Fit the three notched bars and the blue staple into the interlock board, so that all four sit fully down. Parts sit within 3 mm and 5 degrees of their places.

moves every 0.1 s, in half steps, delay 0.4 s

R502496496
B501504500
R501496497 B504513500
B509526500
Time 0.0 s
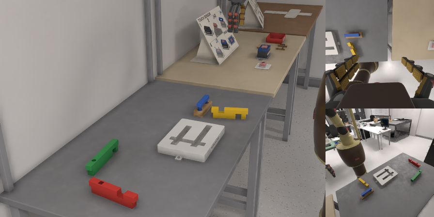C525 R581618717501600500543500590132e634495643

B513538500
B516547500
B518554501
B519558501
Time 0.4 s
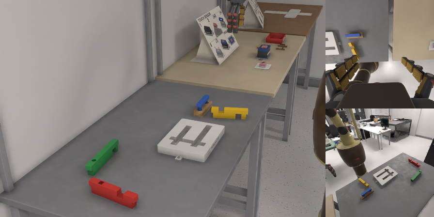C525 R578618714500600499543501590132e630495638

B520558500
B519555500
B516548501
B512539501
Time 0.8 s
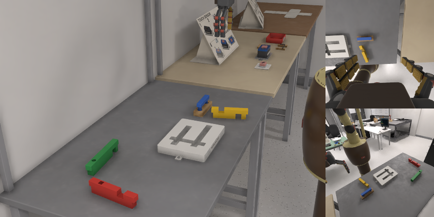C525 R559618695501600500542500591132e613495621

B509528500
B505515500
hold
hold
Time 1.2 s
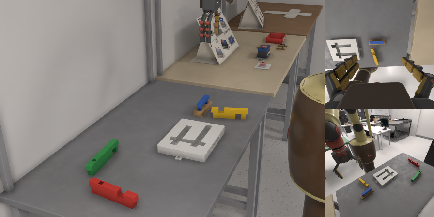C525 R545618681501600500542500591132e601495609

hold
hold
hold
hold
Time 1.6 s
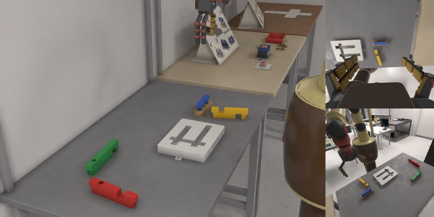C525 R542618677501600500542500591132e596495603

hold
hold
R502498496500500500496
R494502483
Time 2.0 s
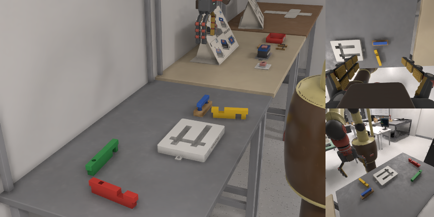C525 R542618677501600500542500591132e595495603

R484508465500500500489
R474516445500502500500
R469522434500502500482
R466524429
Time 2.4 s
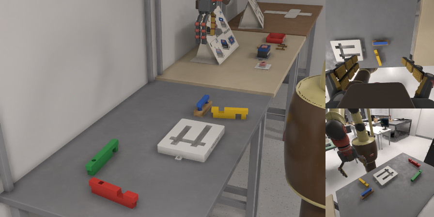C525 R542618677501600500542500591132e595495603

R466524429501502502487
R466524429
R467524428500502500488
R467522428
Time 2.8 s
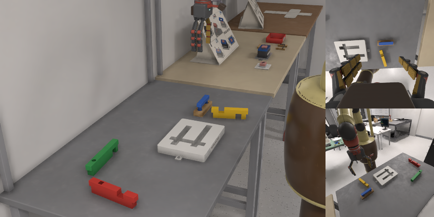C525 R535624663501600500543500590113e591494597

R467522431498502501488
R465522432
R465522432498502501489
R467522431
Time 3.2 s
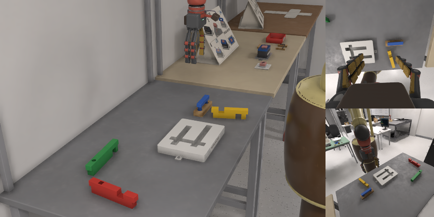C525 R528629650501600500545499589100e588494593

R469524430498502501488
R469522430
R468520433501502502492
R474518445
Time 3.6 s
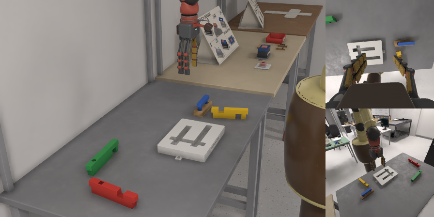C525 R520634636501600500546500589085e583495588

R482512462
R492504481
hold
R504496502498500501500
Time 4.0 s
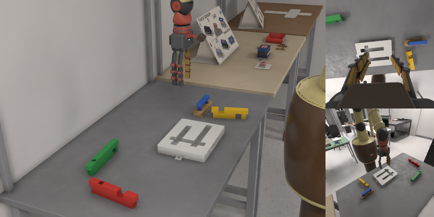C525 R512640621501600501547499588073e578496582

hold
R502498499498500501503
R494502483500500500503
R483508466500500500496
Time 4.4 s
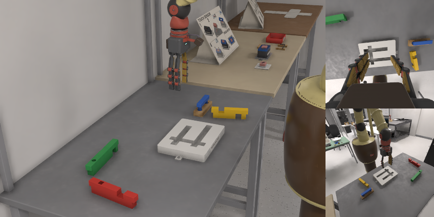C525 R511641617501600500547499588073e576497580

R470514446500502500500
R460518431500502500493
R458520425
R460522424500502500489
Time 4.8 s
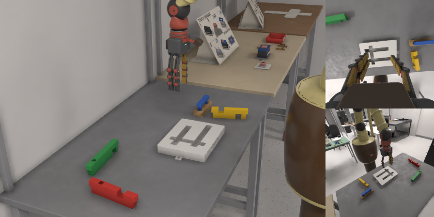C525 R509642615501600500547500588073e575497579

R460522424
R458522425
R458520425499502503500
R460520424498502501495
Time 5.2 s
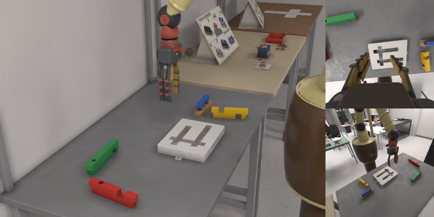C525 R499648598501600500549499587064e567501571

R460520424498502501500
R461520425498502501496
R459520426
R459520426
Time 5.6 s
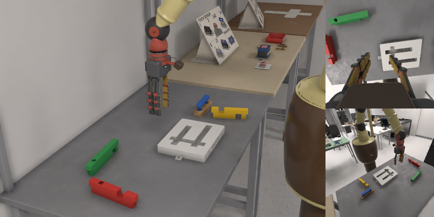C525 R489653581501600501550499587061e559506563

R459520426499502503500
R459518426499502503495
R459518426
R459520426498502501496
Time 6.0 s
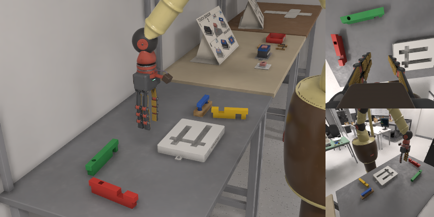C525 R480658565502600500551499586057e552512555

R461520425
R461520425
R461520425499502503500
R461520425498502501495
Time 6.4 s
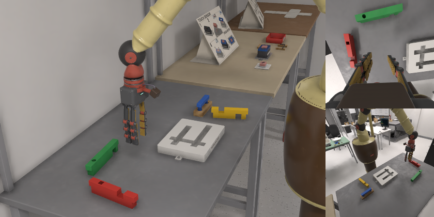C525 R471663550501600501552499586051e548518548

R459518426497502502500
R461520430498502501497
R467514443499502503500
R478508459
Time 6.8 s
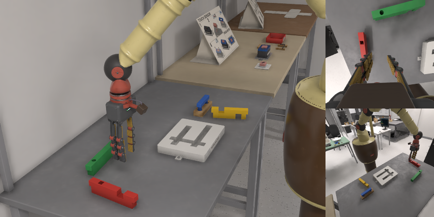C525 R462668534501600501553499585048e542526539

R490500480
R499496496
hold
hold
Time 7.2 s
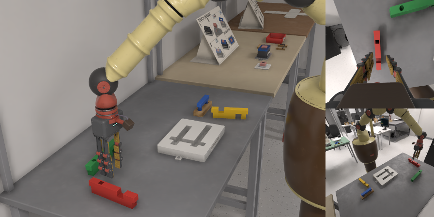C525 R453672520501600500554499584043e537536531

hold
hold
hold
R506492501
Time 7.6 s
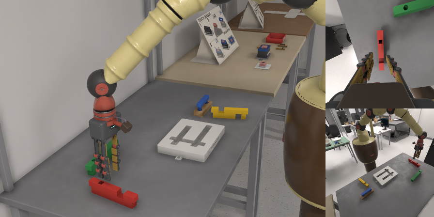C525 R453673518501600500554500584043e536538530

hold
hold
hold
hold
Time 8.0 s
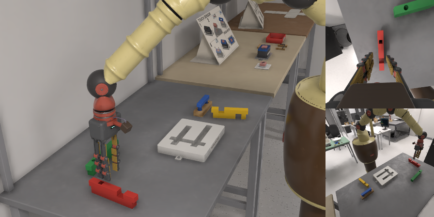C525 R453673518501600500554500584043e537538530

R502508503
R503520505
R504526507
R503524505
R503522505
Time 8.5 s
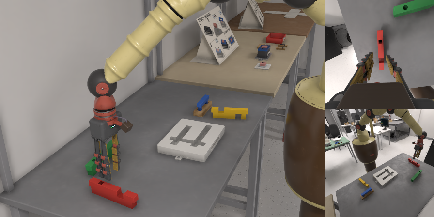C525 R453673518500600500554500584043e536538530

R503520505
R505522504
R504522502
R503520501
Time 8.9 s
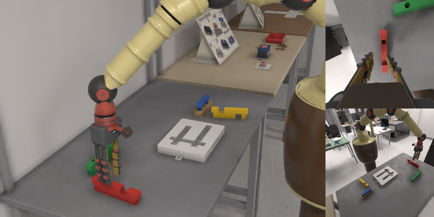C525 R453678519501600500554500584043e535542530

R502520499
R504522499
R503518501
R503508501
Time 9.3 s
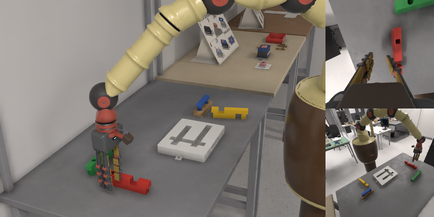C525 R453684520501600500554500584043e534546530

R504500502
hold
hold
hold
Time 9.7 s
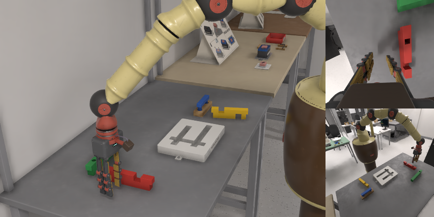C525 R453689520501600500554500584043e533550530

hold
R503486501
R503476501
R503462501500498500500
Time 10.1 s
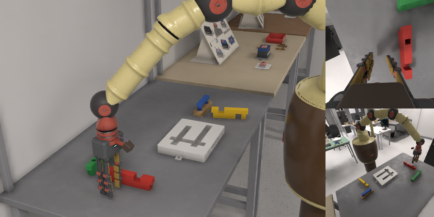C525 R453689520500600500554500584043e533550530

R506454501
R507450507500496500500
R512456514500494500500
R515466526500492500500
R520476535500492500500
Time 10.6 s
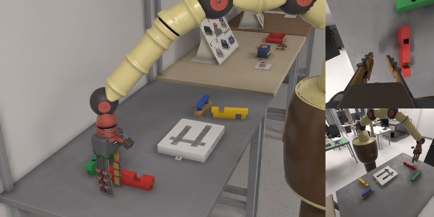C525 R453686520501600500554500584043e534547530

R523488540499492498500
R523492540500492500500
R525498539500492500500
R525502539500492500500
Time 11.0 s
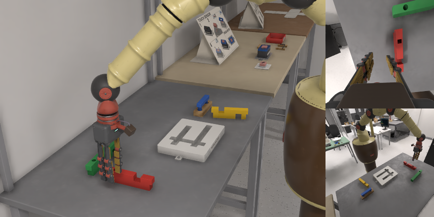C525 R455677524500600500550500587043e537537533

R525508541502492499500
R521510536500494500500
R517514527500496500500
R513512520
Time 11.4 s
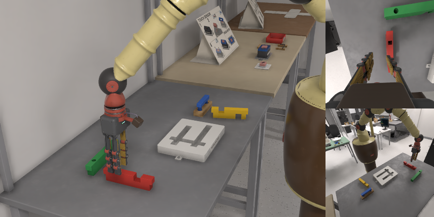C525 R459676531500600500545500589043e538535537

R507504510
hold
hold
R503496501
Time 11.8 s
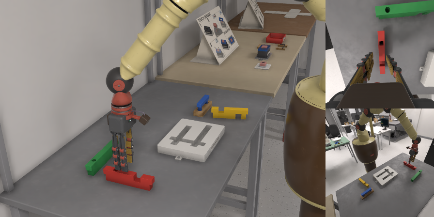C525 R463679539500600500540500591043e538535541

hold
hold
hold
hold
R503502501
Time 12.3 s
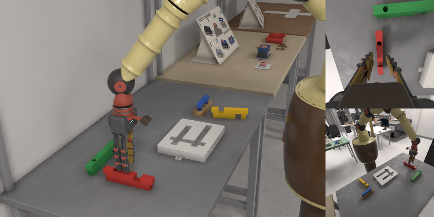C525 R463680540500600500540500591043e538535541

R503510501
R503518501
R503524501
R503526501
R503526501
R503518501
